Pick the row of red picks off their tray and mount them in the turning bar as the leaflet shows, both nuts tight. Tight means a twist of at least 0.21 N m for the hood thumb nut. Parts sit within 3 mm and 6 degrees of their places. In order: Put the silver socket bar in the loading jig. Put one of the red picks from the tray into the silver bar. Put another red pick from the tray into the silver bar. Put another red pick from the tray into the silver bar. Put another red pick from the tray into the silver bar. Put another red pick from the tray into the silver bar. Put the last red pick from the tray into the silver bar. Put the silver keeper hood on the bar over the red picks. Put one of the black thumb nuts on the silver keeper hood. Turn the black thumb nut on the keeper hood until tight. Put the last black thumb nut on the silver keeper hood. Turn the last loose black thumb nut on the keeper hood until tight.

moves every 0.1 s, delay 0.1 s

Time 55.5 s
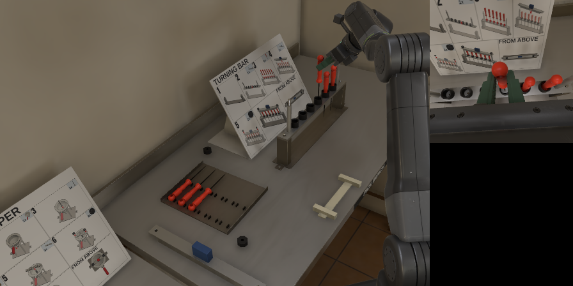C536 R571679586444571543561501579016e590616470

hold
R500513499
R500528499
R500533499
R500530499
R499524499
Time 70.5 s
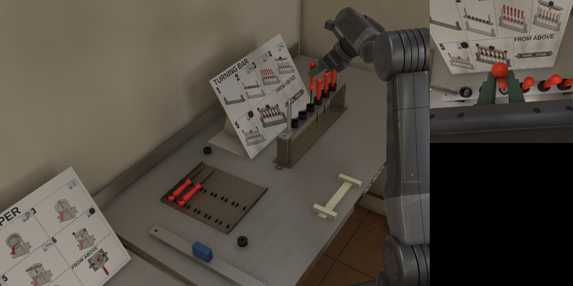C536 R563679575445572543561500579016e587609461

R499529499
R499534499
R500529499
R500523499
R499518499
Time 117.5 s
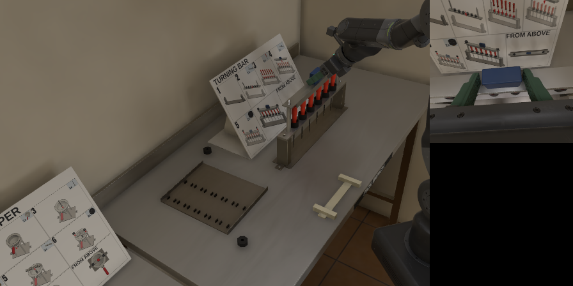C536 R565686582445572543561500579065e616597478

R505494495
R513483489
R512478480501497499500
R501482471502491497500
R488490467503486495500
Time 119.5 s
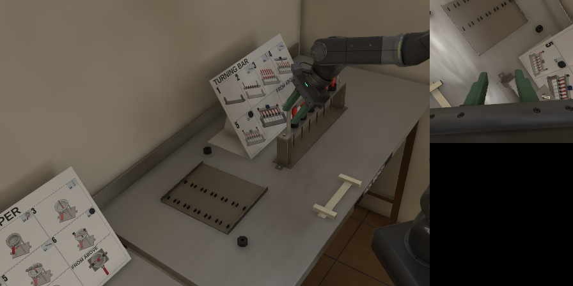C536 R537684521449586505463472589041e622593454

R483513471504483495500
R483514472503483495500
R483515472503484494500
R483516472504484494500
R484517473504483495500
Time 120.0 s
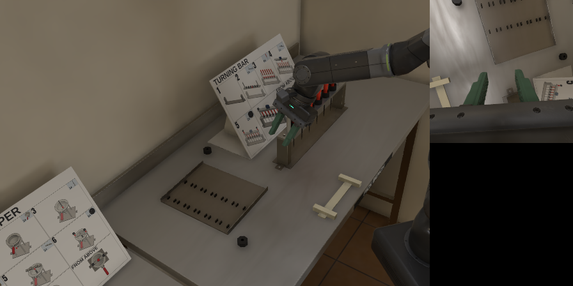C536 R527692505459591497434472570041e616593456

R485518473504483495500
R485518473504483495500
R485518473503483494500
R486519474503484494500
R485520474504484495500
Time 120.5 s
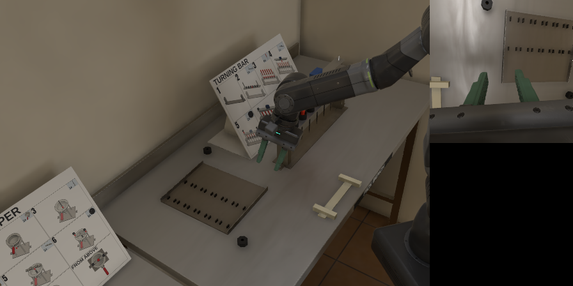C536 R518702489471595493413476542041e605595457

R485521474504483495500
R486522475504483495500
R486522475504484495500
R485522476504484494500
R485522476503483494500
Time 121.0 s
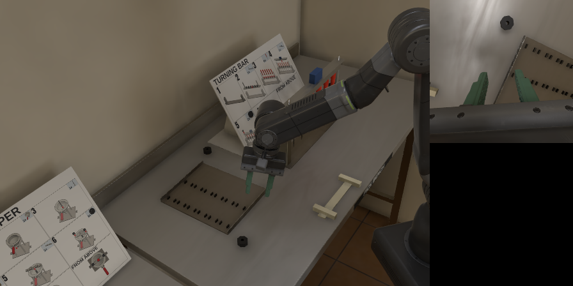C536 R510714475483598494402484511041e590599455

R486522475503483495500
R486521475504483495500
R486521476504483494500
R487520478503485495500
R488518481503487496500
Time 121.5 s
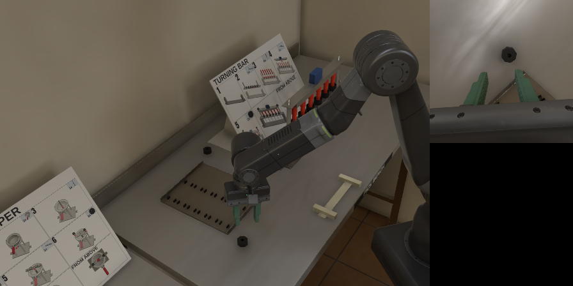C536 R501727461496600498403496478041e574607449

R492512487502491497500
R497505494501496499500
hold
hold
hold
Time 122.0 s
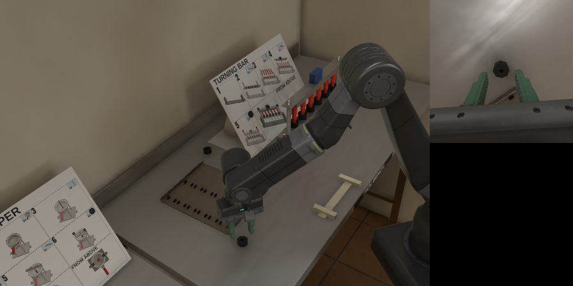C536 R498731457500600500406500467041e567611445

hold
hold
R501499502
hold
R501500501
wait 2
R501510500
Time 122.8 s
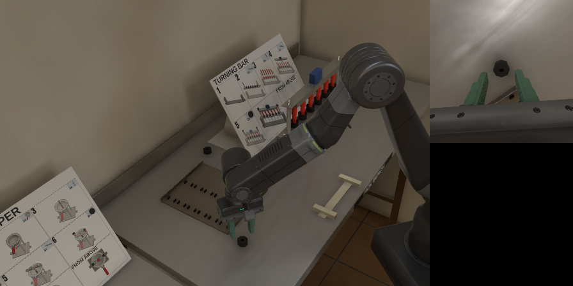C536 R498731457500600500406500467041e567611446

R501521501
R500522501
R501517501
R502510500
R501503500
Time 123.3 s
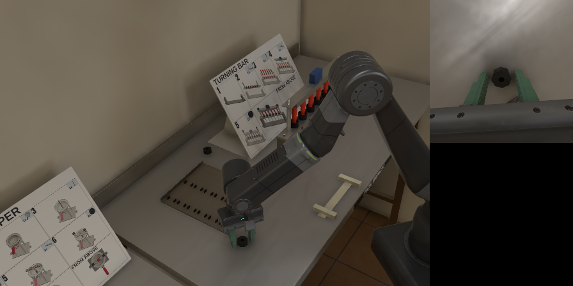C536 R498741457500600500406500467041e562615445

hold
R500499500500500500479
hold
hold
hold
hold
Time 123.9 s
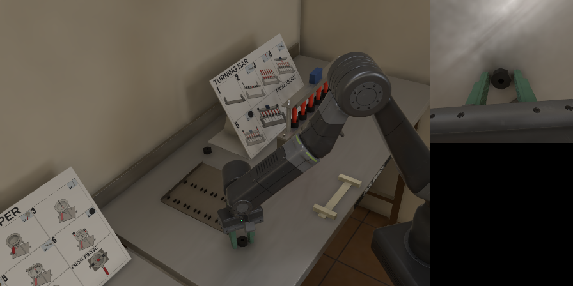C536 R498741457500600500406500467028e561615445

hold
R501498501
R502490505500498500500
R502482511500495500490
R502479522500491500500
R503479531500487500500
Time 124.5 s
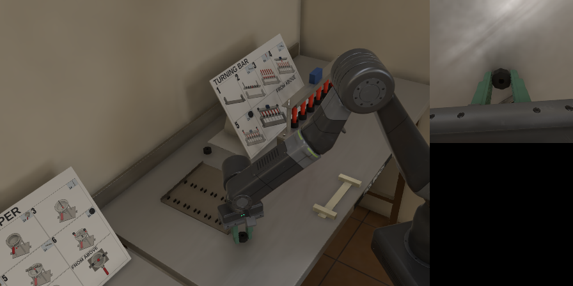C536 R498737459500600500407500464027e564613447

R504479535500485500500
R504479535500485500500
R504483529500488500500
R503488521500491500500
R501493511501495500500
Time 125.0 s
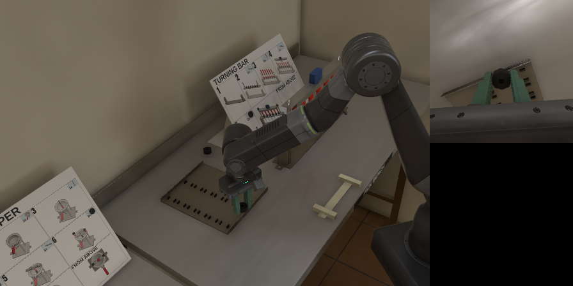C536 R500726477500600500419500441026e569610455

hold
hold
hold
hold
hold
R505491515500493500500
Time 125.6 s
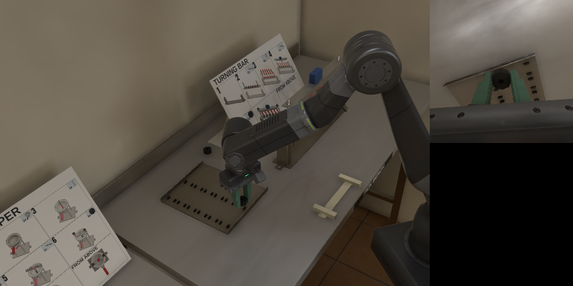C536 R500725480500600500422500438026e570609456

R509482531500486500500
R511477538499483500500
R512475539500482500500
R513475541501482500500
R515475541501481500500
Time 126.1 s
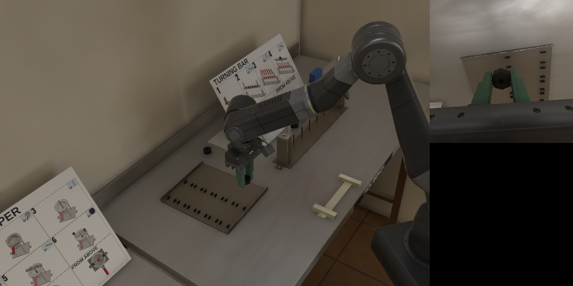C536 R504716495500600500439499420026e575607462

R517475540500481500500
R520476538500482500500
R521476537501482500500
R523476536501481499500
R526476534500481499500
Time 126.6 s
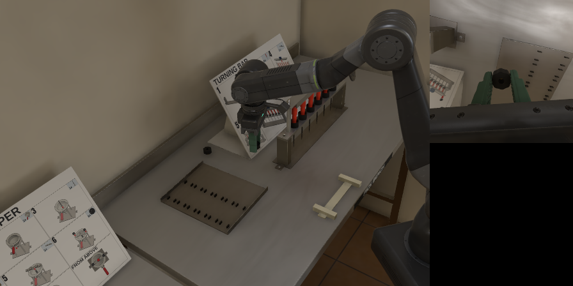C536 R513702517499600500471500404026e583604470

R528476533500482500500
R529476532501482500500
R530476530501481500500
R531476529500481500500
R532476528500482500500
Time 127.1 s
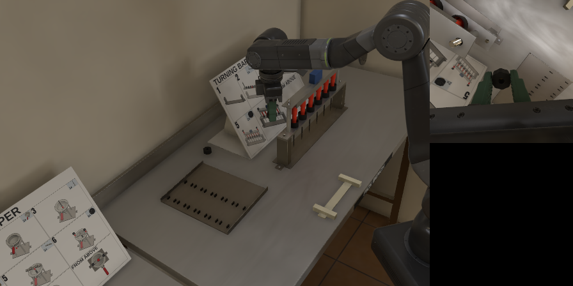C536 R528689536499600500507500400026e591602474

R528479524500484499500
R523484518501488499500
R513491510501493500500
hold
R501499499
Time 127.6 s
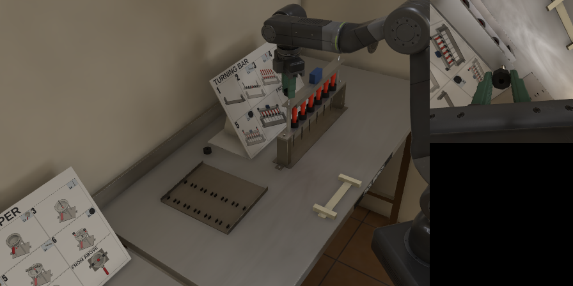C536 R540680548500600500532500405026e597600477

hold
hold
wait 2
R502499498
hold
R501499499
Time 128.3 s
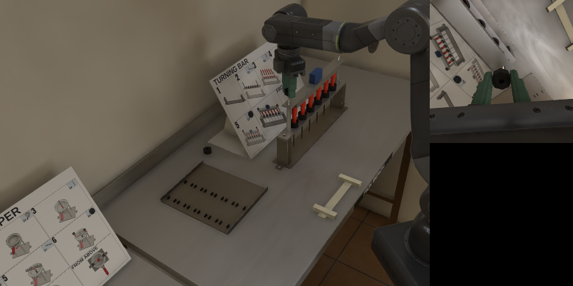C536 R541680547500600500533500405026e597600477

hold
hold
R501504499
R501508499
R501509499
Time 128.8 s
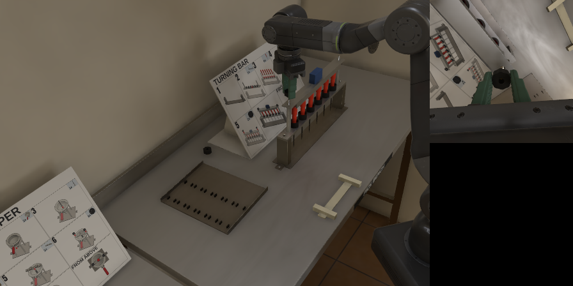C536 R540681547500600500533500405026e597600477

R501507499
R501508499
R501510499
R501506499
R501501499
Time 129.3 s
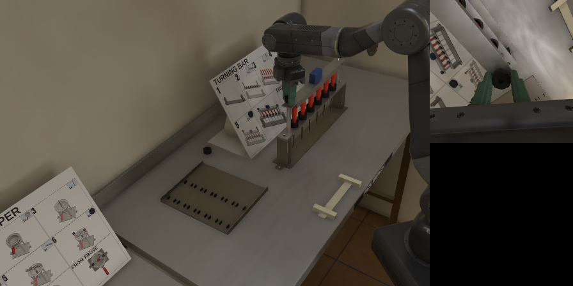C536 R540686547500600500533500405026e596601477

hold
hold
R501501499500522500500
R501501499500544500500
R501501499500551500500
R501501499500551500500
